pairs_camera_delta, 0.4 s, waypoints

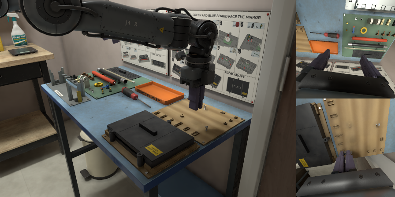R 144 18 667, 3 91 41, 79 -28 55, 8. L -159 -255 935, 19 85 49, -53 -34 78, 94. Base. Camera 385, -3 -91 -41

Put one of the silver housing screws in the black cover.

R: position x=-68 y=+23 z=+2 rotation rx=-0.1 ry=+0.0 rz=+0.1 grip=-1 | L: position x=+0 y=+0 z=+0
